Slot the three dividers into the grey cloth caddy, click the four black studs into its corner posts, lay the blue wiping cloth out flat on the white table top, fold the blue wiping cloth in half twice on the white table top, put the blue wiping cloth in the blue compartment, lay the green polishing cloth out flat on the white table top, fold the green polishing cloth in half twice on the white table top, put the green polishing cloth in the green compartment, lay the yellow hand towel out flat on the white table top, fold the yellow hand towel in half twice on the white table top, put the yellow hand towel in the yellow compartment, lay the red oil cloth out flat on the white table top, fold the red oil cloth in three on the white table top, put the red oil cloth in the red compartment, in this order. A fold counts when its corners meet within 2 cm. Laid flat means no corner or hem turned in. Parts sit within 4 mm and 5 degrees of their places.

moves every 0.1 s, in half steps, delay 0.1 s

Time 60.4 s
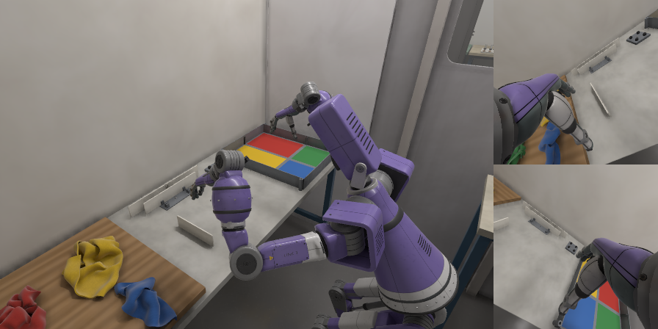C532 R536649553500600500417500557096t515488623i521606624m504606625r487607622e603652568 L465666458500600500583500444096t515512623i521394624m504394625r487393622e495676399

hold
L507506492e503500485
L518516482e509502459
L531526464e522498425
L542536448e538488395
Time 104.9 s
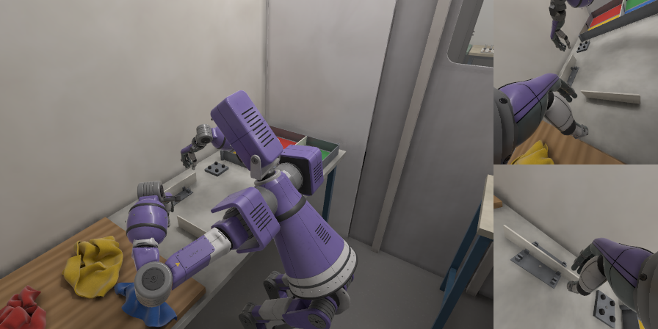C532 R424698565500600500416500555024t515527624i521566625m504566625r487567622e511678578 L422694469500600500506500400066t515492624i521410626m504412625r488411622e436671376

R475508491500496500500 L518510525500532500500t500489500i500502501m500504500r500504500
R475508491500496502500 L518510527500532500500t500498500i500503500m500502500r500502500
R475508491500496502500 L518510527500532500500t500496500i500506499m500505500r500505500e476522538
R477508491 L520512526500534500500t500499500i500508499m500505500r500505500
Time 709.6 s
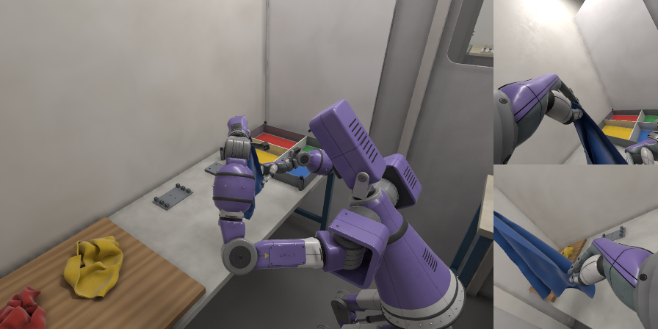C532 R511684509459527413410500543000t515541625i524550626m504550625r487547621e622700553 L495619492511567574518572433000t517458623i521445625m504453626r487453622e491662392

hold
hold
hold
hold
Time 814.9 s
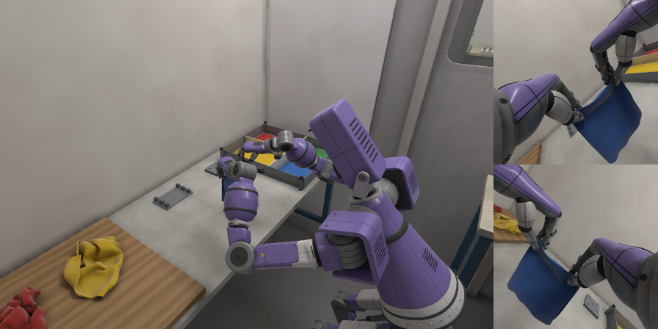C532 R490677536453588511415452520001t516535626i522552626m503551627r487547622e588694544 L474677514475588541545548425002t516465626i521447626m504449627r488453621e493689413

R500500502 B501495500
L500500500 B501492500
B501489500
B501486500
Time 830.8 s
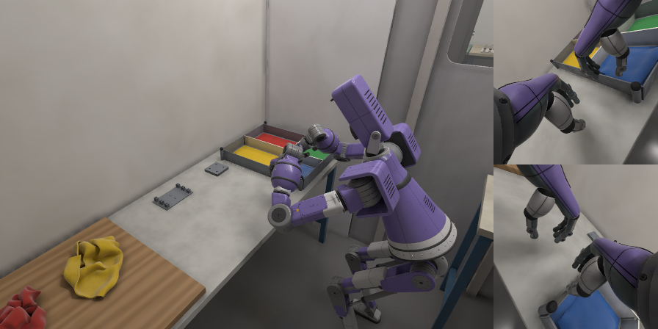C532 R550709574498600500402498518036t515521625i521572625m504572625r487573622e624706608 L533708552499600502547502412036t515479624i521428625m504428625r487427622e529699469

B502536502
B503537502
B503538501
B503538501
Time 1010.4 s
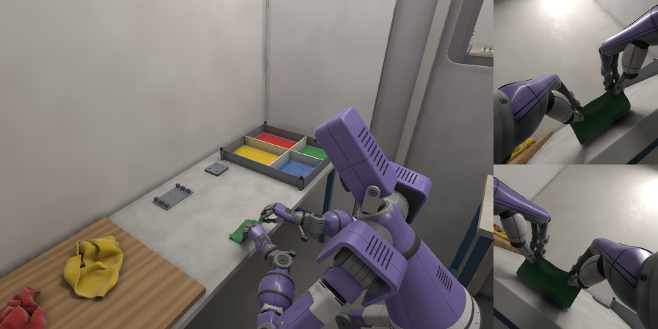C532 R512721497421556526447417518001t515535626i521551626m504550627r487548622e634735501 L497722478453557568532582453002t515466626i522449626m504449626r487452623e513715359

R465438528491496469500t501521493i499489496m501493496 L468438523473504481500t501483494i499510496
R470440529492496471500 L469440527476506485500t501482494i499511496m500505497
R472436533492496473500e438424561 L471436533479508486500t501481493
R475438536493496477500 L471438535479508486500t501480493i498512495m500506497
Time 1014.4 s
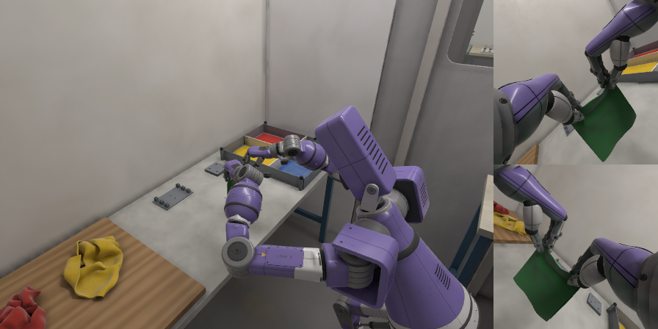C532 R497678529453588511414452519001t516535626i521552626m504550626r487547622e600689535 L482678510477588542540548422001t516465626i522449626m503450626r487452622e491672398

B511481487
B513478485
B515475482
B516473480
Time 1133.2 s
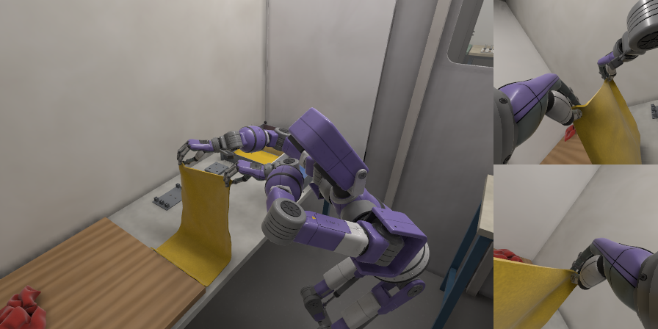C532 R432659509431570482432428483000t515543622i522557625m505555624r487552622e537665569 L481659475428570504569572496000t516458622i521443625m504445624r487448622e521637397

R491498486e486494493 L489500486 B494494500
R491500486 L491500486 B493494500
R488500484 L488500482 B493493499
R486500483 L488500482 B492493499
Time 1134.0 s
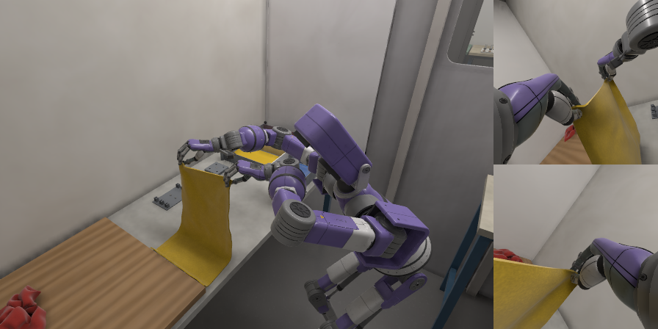C532 R432659509431570483432428483000t515543622i522557625m505555624r487552622e535664571 L481659475428569504569572496000t516458622i521443625m504445624r487448622e527637396

R485500479 L483500479 B490491500
R483500477 L483500477 B490491500
R485498477 L485498477 B490490500
R482500475 L482498475 B489490500
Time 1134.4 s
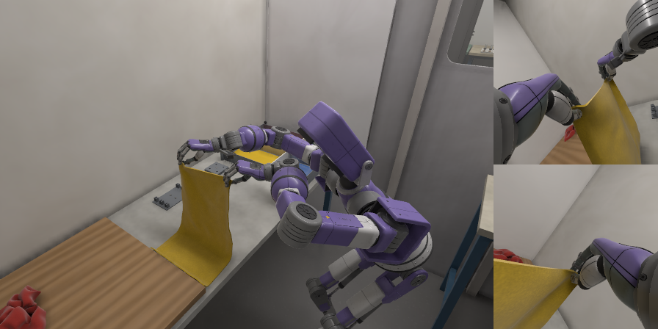C532 R432659509431570482432428483000t515543622i522557625m505555624r487552622e533665572 L481658475428569504569572496000t516458622i521443625m504445624r487448622e531639396

R480500476 L482500475 B488489500
R482500475e479494480 L484500475 B488489500
R482500475 L482500473 B489489500
R481500471 L479500472 B488489500
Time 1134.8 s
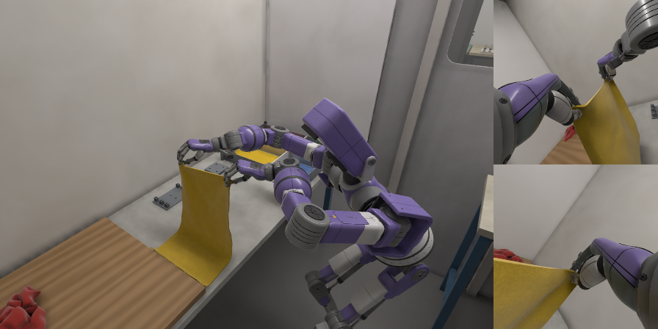C532 R432658509430570482432428483000t515543622i522557625m505555624r487552622e532664574 L481658475428569504569572496000t516458622i521443625m504445624r487448622e536640396

R479502472 L479502472 B488489500
R482498473 L482498473 B487489499
R482498473 L482498473 B488488499
R479500472 L479500472e512500479 B488488500
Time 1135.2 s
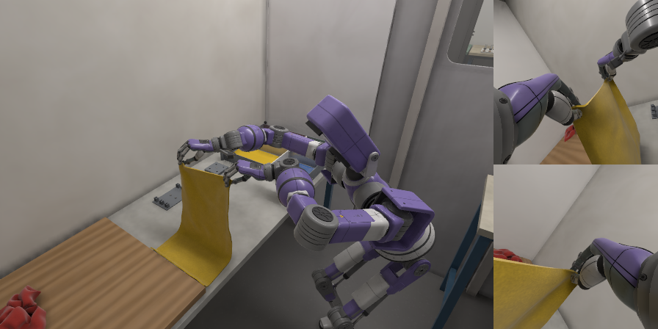C532 R432659509431570483432428483000t515543622i522557625m505555624r487552622e532664574 L481658475428569504569572496000t516458622i521443625m504445624r487448622e542642396

R477500472 L477502472 B487488500
R479500472 L479500470 B487488500
R484498473 L483498471 B487489500
R479500472e482494473 L479500472 B487489500
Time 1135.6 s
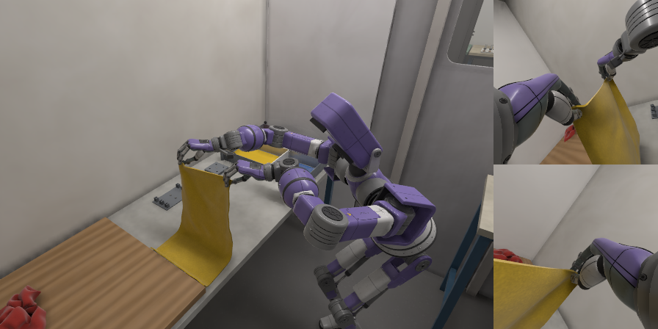C532 R432658509431570483432428483000t515543622i522557625m505555624r487552622e531664575 L481658475428569504569572496000t516458622i521443625m504445624r487448622e549643398

R479500472 L479500472 B488488500
R479498472 L479498472 B488488500
R479500472 L480498474 B487488500
R482500473 L482500473e511500485 B487488500
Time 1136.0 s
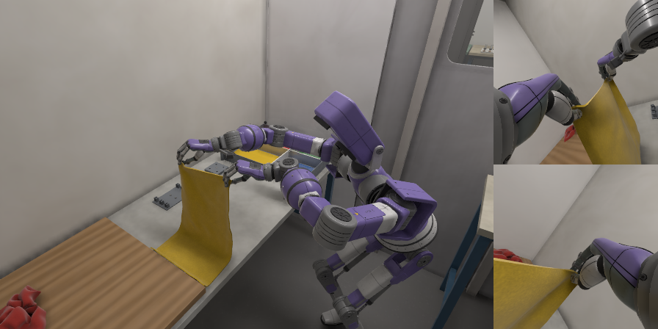C532 R431659509431570483432428483000t515543622i522557625m505555624r487552622e532663575 L480658475428570504569572496000t516458622i521443625m504445624r487448622e555645399

R481500471 L481500471 B488488500
R480500476 L482500473 B488489499
R479500472 L479500472 B488489499
R482498473 L482500473 B488489500
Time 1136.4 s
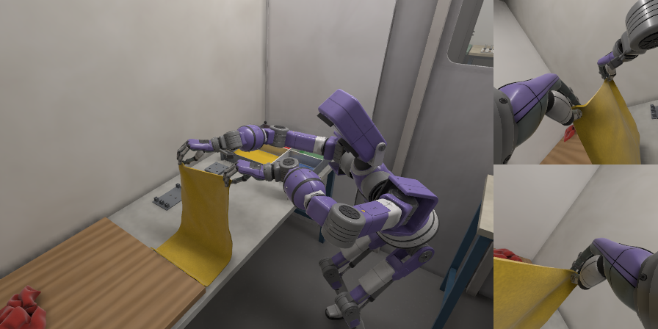C532 R431659510431570483432429483000t515543622i522557625m505555624r487552622e533663574 L480659475428570504569572496000t516458622i521443625m504445624r487448622e562645402

R482498475e489492470 L482500475 B488489500
R482500475 L482500475 B489490500
R482500475 L482500475 B489490500
R482504475 L482502475 B490490500
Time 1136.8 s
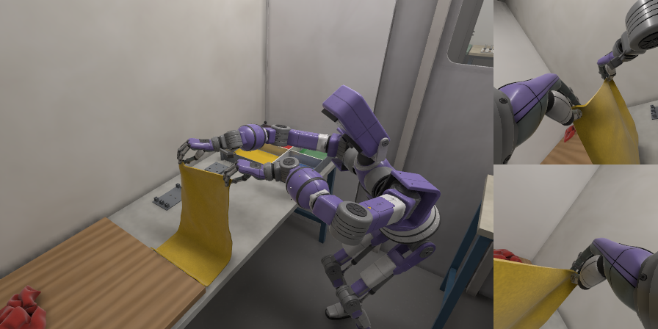C532 R432658510431570483432428483000t515543622i522557625m505555624r487552622e534662573 L480658475428569504569572496000t516458622i521443625m504445624r487448622e568646405

R483500479 L485498479 B490490500
R483500479 L485500477 B490491500
R485498479 L485500479 B490491500
R487498476 L485500477 B491491500
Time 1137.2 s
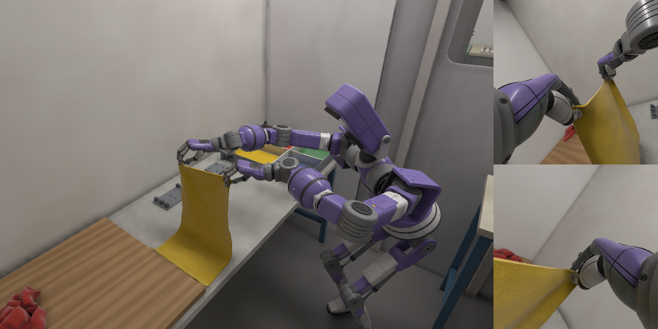C532 R431659510431570483432428483000t515543622i522557625m505555624r487552622e536661571 L480659475428570504569572496000t516458622i521443625m504445624r487448622e573648408

R488500482 L486500483 B491492500
R486500483 L486500483 B492492500
R487500480 L487498480 B492493500
R488500484 L490498482 B492493500
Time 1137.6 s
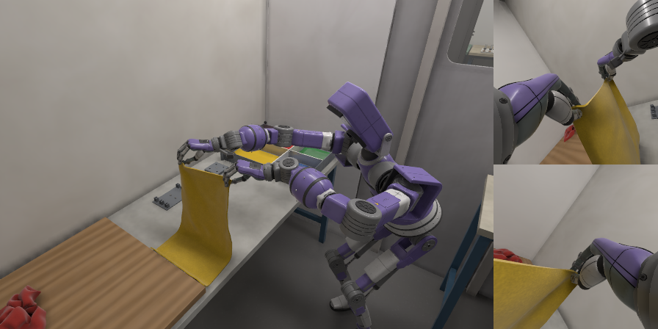C532 R432658510431570483432428483000t515543622i522557625m505555624r487552622e538661569 L480658475428569504569572496000t516458622i521443625m504445624r487448622e576649411

R488500484 L488500484 B493493500
R489498486 L489500486 B494494500
R489500488 L492502490 B494495499
R491502486 L491502486 B494495499
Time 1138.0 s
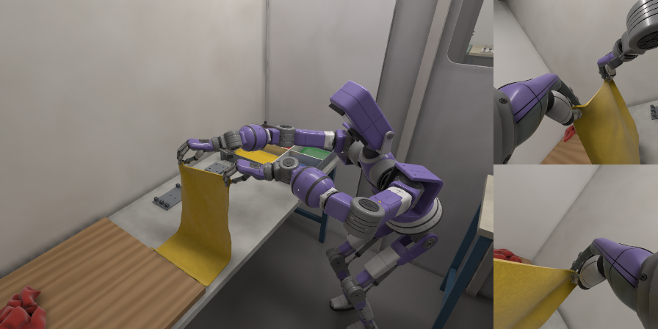C532 R431659510431570483432428483000t515543622i522557625m505555624r487552622e539660567 L480658476428569504569572496000t516458622i521443625m504445624r487448622e580649413

R493500489 L493498487e504492499 B495495500
R494500491 L494498491 B496496500
R494500491 L494500491 B496496500
R494498491 L494500491 B497497500
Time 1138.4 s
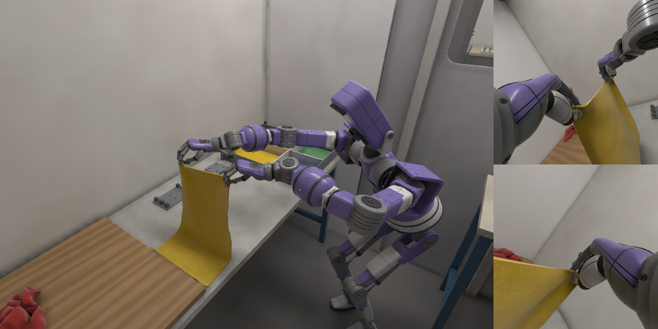C532 R431659510431570483432428483000t515543622i522557625m505555624r487552622e541660565 L480658476428569504569572496000t516458622i521443625m504445624r487448622e582649415

R497500495 L497500495 B497498500
R497500497 L497500495 B498498500
R497500497 B498498500
L498500498
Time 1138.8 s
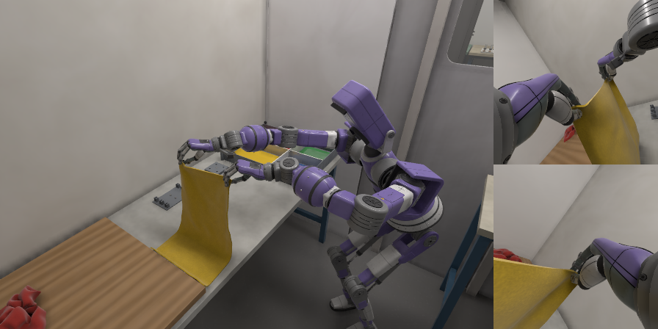C532 R432659510430570483432428483000t515543622i522557625m505555624r487552622e542659564 L480658475428569504569572496000t516458622i521443625m504445624r487448622e583649417

hold
hold
hold
hold
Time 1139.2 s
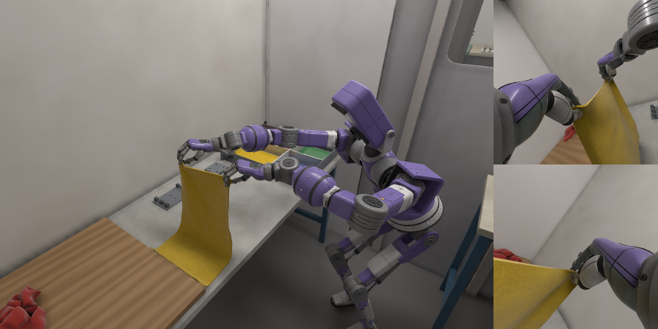C532 R432659510430570483432428483000t515543622i522557625m505555624r487552622e542659564 L480658475428569504569572496000t516458622i521443625m504445624r487448622e583649417

hold
hold
hold
R506510509 L506508507
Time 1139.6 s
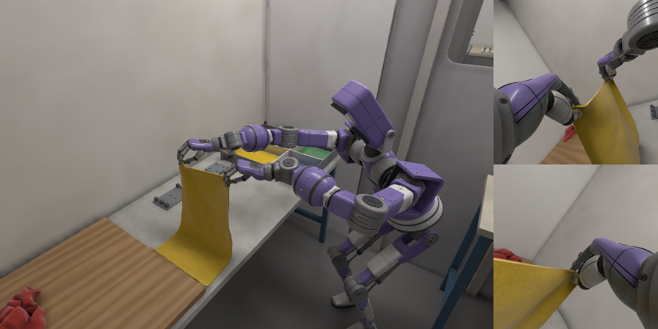C532 R432659510430570483432428483000t515543622i522557625m505555624r487552622e542659564 L480658476428569504569572496000t516458622i521443625m504445624r487448622e583649417

R513522520 L514520517
R522534532500500498500 L521534530500500498500
R527540537 L525542539500502498500
R530544541501500496500 L528546541500502498500
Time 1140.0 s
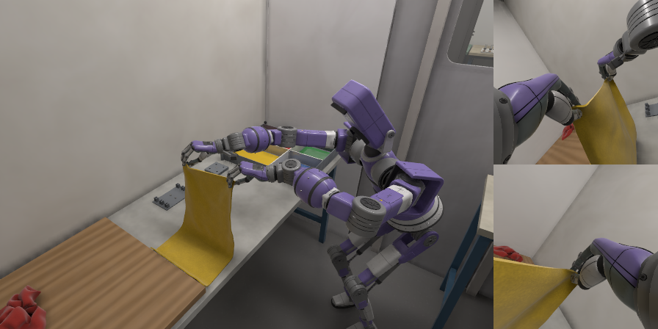C532 R435664515431570483432429483000t515543622i522557625m505555624r487552622e542663571 L484664480429570504570571496000t516458622i521443625m504445624r487448622e583651417

R529542539 L529544539499502496500e490512508
R529542539 L531544540
R529544539500500498500 L531544540500502498500
R530544541499500496500e520520555 L530546541500502498500
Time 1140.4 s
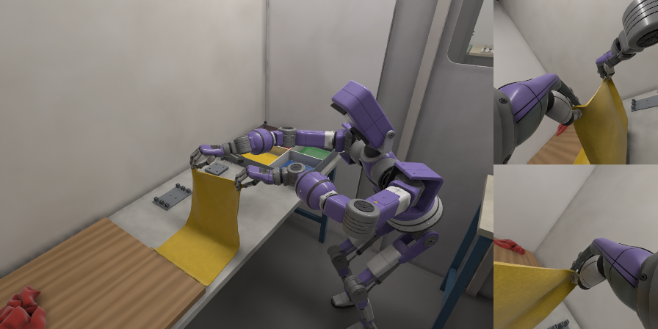C532 R442673523432571484431430483000t515543622i522557625m505555624r487552622e545670585 L490674489430571505571570494000t516458622i521443625m504445624r487448622e580655419

R531546540501498496500 L530548541499502496500
R531546540 L531548540
R531546540502500498500 L531548540e482518520
R530542541 L529544539502502498500
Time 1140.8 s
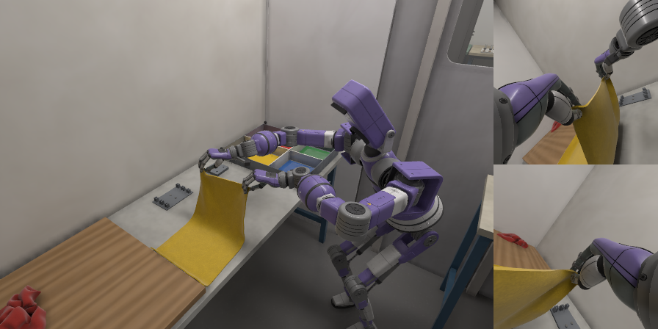C532 R449683532433573483430431482000t515543622i522557625m505555624r487552622e550675597 L497684498431572506572569493000t516458622i521443625m504445624r487448622e577660422

R529540539499500496500 L529540539501502496500
R531542538e530510542 L533542538
R531544538502500498500 L533544536500502498500
R531546540502500498500 L531546536499502496500
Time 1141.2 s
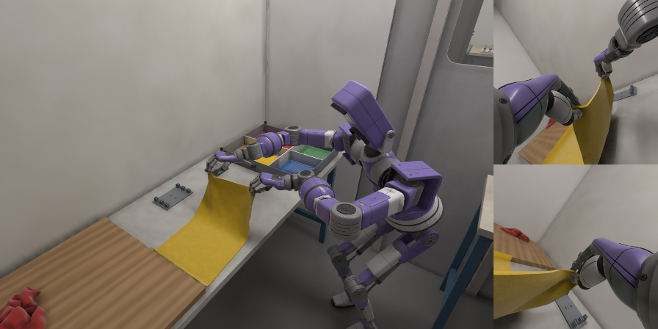C532 R455692541434574484429432482000t515543622i522557625m505555624r487552622e556679607 L504693506433574507573568493000t516458622i521443625m504445624r487448622e573665427

R531546540501500496500 L531546540
R530544541 L532542544e480524537
R528544543 L532542544500502498500
R528544541500498498500 L530542542499502496500
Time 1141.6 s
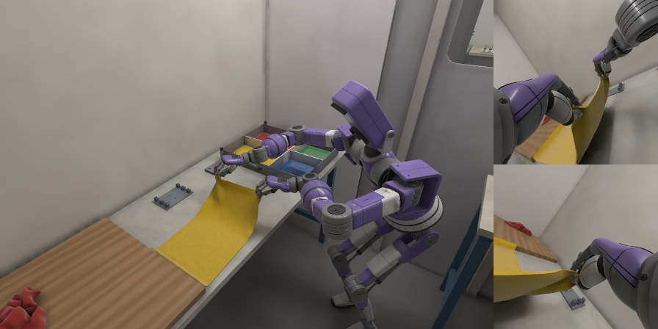C532 R462702550436575484427434482000t515543622i522557625m505555624r487552622e563683615 L511703515434575507574567492000t516458622i521443625m504445624r487448622e569671434

R529546539501500496500 L528542541
R530546541 L528542541500502498500e486526540
R528540541500500498500 L528540541499502496500
R525534538501498496500 L525536538499502496500
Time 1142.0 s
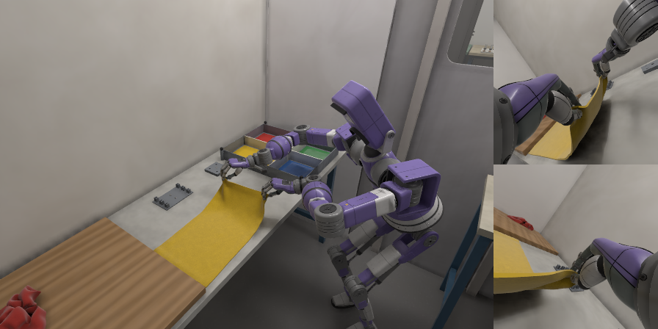C532 R469712559437576485426435482000t515543622i522557625m505555624r487552622e571685622 L517712524436576508576565491000t516458623i521443625m504445624r487448622e566677442

R522530534501500496500 L521532530499502496500
R523530530501500496500 L520528526499504496500
R523530528501500496500 L518526527499504494500
R521526528501500494500 L518526527e498512527
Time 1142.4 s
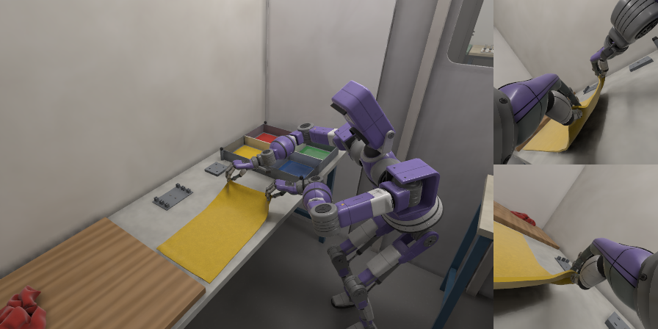C532 R474719566440578485424438481000t515543622i522557625m505555624r487552622e577685627 L522719531438578509577562489000t516458623i521443625m504445623r487448622e564683449

R519526531501500494500 L519526529499502496500
R519524531501500496500 L521526530501504494500
R519526531501500496500 L521526528501504494500
R519524529501500496500 L520524526499502496500
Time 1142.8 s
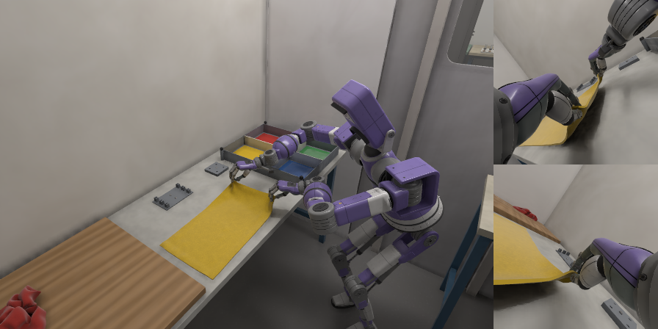C532 R478725573442580485422441481000t515543622i522557625m505555624r487552622e582684630 L527725537442581510580559487000t516458623i521443625m504446623r487448622e564686455

R521524530503500495500 L520522526499502496500
R517518523501500496500 L517518523499502496500e498508521
R512512516 L512514516499502496500
R506506507502500498500 L506508509
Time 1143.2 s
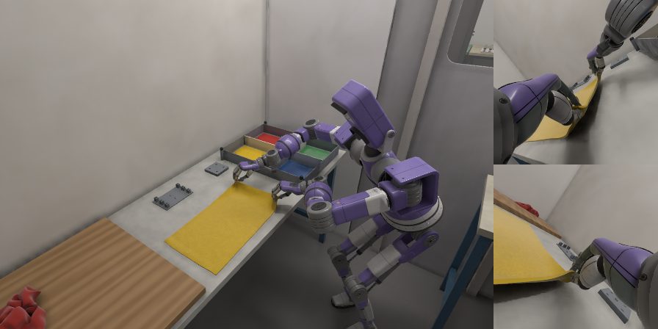C532 R483729578445582486420443480000t515543622i522557625m505555624r487552622e586682633 L531730543444582510581557486000t516458623i521443625m504446623r487448622e564690460

hold
R500500500500500500500
hold
hold
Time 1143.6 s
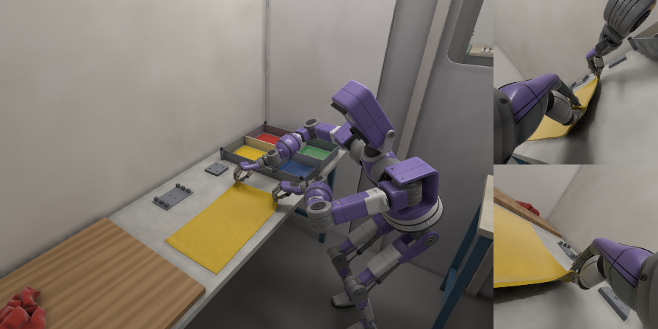C532 R483730579445583486420444480000t515543622i522557625m505555624r487552622e587682633 L531730543445583510581556485000t516458623i521443625m504446623r487448622e564690462

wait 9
R500502502 L502506502
R503506503 L503512503
R503510505 L503516505
R503508505 L501514506
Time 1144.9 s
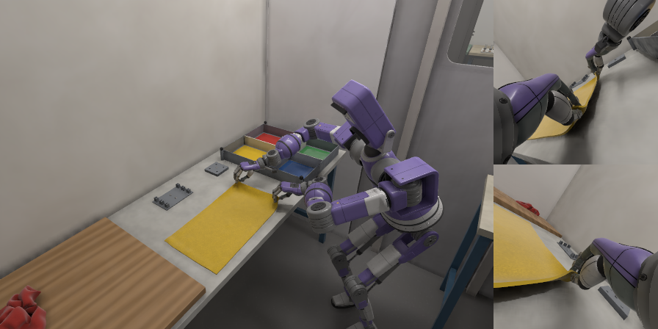C532 R483731579445583486420444480000t515543622i522557625m505555624r487552622e587682633 L531732544445583510581556485000t516458623i521443625m504446623r487448622e565691462

R500504502 L501508504
R500502500
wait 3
R498500498t502513495 L498500498t501487495i499511496r500499500
R495498497t502506498i498494497m500500499r500503500 L496498501t500494498i499506498m500499501r500496500
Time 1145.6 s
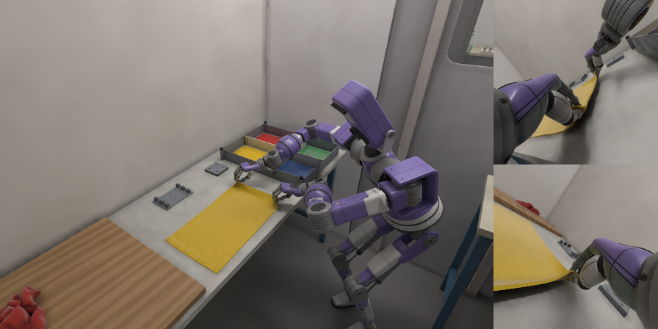C532 R484732580445583486420444480000t515543622i522557625m505555624r487552622e587683633 L532734545445583510581556485000t516458623i521443625m504446623r487448622e565692463

R493496497t501493501i499503499m500506500r500509500 L492494502t499506501i500498500m500493502r500492500
R491494498t501491502i499502500m500504501r500508500 L490492502t499508501i500497500m500495501r500492500
R489492496t501484502i500507500m500509501r500509500 L490492500t499514502i500491500m500490501r500491500
R489492496t500491502i500504501m500504501r500504500 L490494500t500507501i500496500m500498500r500496500
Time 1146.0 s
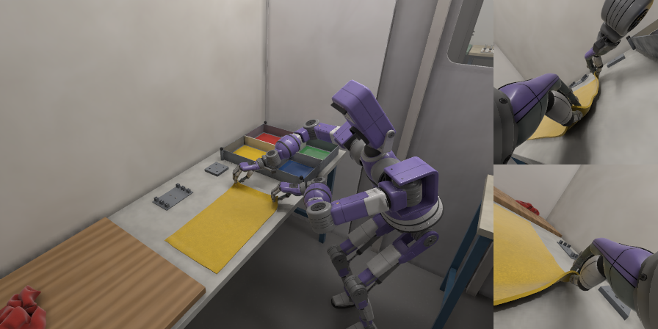C532 R482731579445583486420444480005t515539623i521559625m504559624r487559621e586683633 L530733545445583510581556485006t515462623i521441625m504441625r487442622e565692463

R491494498t500491500i500508500m500508500r500508500 L492496502t500508500i500494500m500494500r500493500e496490501
R494496499t500491500i500509500m500509500r500510500 L495496503t500509500i500492500m500491500r500490500
Rr500509500
hold
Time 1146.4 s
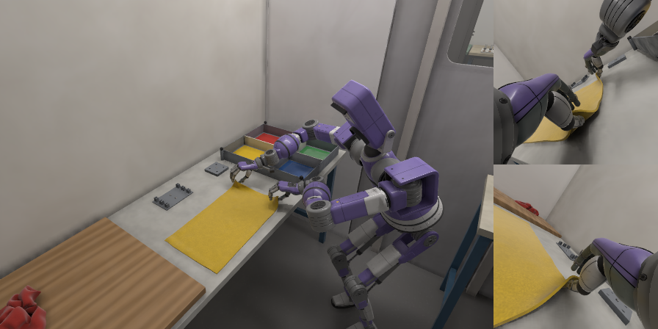C532 R480730579445583486420444480026t515526624i521567625m504568625r487568622e585683632 L528732545445583510581556485025t515473624i521433625m504433625r487433622e564690463

Li500498500
hold
hold
R506500501 L505500497
R513500503 L511502495
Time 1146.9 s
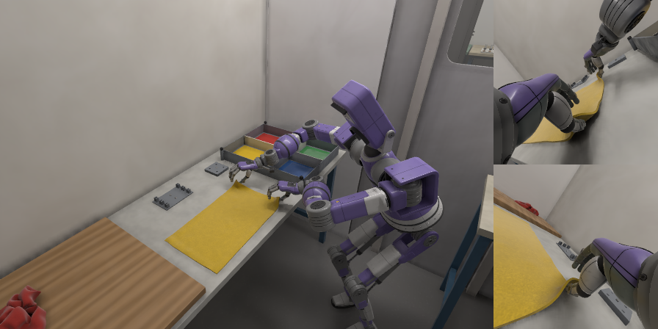C532 R480729579445583486420444480036t515521624i521572625m504572625r487573622e585683632 L529731545445583510581556485036t515479624i521428625m504428625r487427622e564690463

R519502504 L520502496
R522502505 L526500496
R525502509 L526500496
R527502510 L526498496
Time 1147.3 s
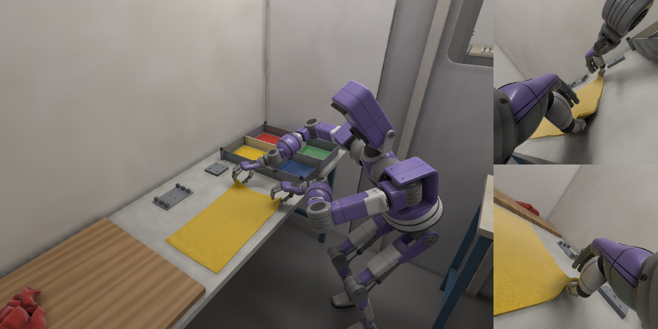C532 R485730580445583486420444480036t515521624i521572625m504572625r487573622e588682634 L533732544445583510581556485036t515479624i521428625m504428625r487427622e565691462

R524490507 L523486495e498492500
R519472504 L521470493
R515458503 L517456494
R511452502 L514450497
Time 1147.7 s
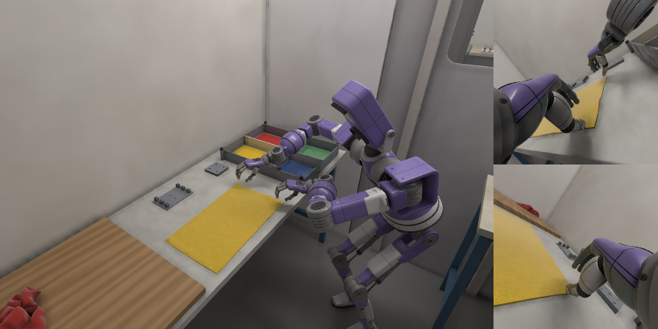C532 R490726581445583486420444480036t515521624i521572625m504572625r487573622e592678636 L538727543445583510581556485036t515479624i521428625m504428625r487427622e564690462

R507458503 L508458500e492478502
R505470503 L504470501
R502484502 L502484502
hold
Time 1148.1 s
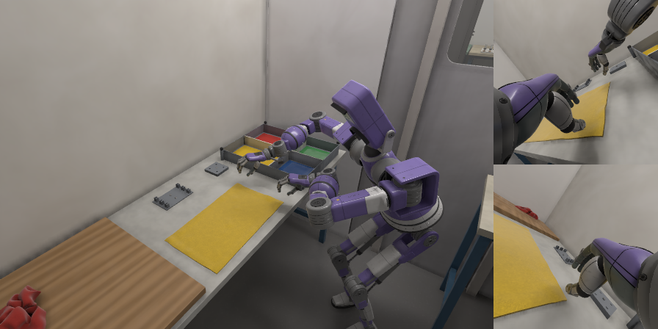C532 R491718582445583486420444480036t515521624i521572625m504572625r487573622e594673638 L540719543445583510581556485036t515479624i521428625m504428625r487427622e563687462

R500498500
hold
R500498500t500498500i500502500m500502500r500502500 L498498498t500502500i500498500m500498500r500498500
R499490496 L491488488
R500478490t500497500i500503500m500503500r500502500 L484474475t500502500i500498500m500498500r500497500
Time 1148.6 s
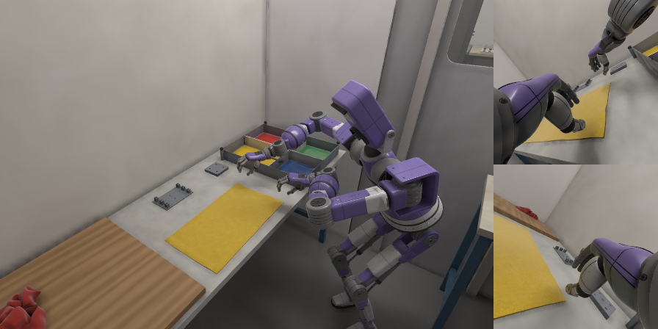C532 R491717582445583486420444480037t515521624i521573625m504573625r487574622e595673638 L539718542445583510581556485037t515479624i521427625m504427625r487426622e563686462

R503466479t500495500i500505500m500505500r500505500 L475462454t500505500i500495500m500495500r500495500e500468447
R508464474t500497500i500503500m500502500r500502500 L470456439t500503500i500498500m500498500r500498500
R508472474502500498500t500494500i500506500m500506500r500506500 L471466426500498498500t500506500i500494500m500494500r500494500
R509486475503498493500t500498500i500502500m500502500r500502500 L478484421499496494500t501502500i500498500m500498500r500498500e524476417
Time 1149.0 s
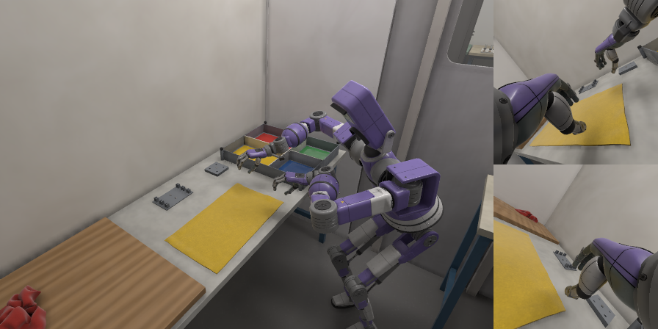C532 R492710577446583486420444480046t515516624i521577625m504577625r487577622e594672638 L534710531445583510581556485045t514483624i521423625m504423625r487422622e564680451

R505494478503498493500t500495500i500505500m500505500r500506500 L485494415500496492500t501506500i500494500m500494500r500494500
R506498480503498493500t500498500i500502500m500502500r500502500 L493498413501494494500t500502500i500498500m500499500r500499500e537484416
R507500478501498494500t500495500i500505500m500505500r500505500 L498502416498494492500t500505500i500495500m500495500r500495500
R507498478501498494500t500498500i500502500m500502500r500501500 L499500420498494492500t500502500i500498500m500498500r500498500
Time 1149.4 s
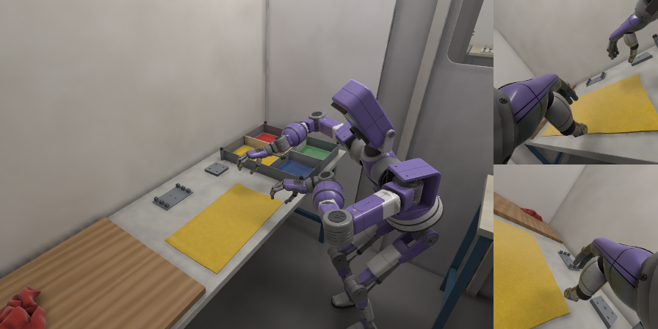C532 R494709572450586487417448478055t515512624i521582625m504582625r487582622e592673637 L531709513449586508585552488055t515488624i521418625m504418625r487418622e570676432

R507498476502498491500t500495500i500504500m500505500r500505500 L498500418500494492500t500505500i500495500m500495500r500495500e551484427
R506498474502498491500t500498500i500502500m500502500r500502500e482500492 L497502415500494492500t500502500i500498500m500498500r500498500
R508500474503496493500t500495500i500505500m500505500r500505500 L497504413498494492500t500505500i500496500m500496500r500496500
R508502474503496493500t500498500i500502500m500502500r500502500 L496506411498494492500t500502500i500498500r500498500
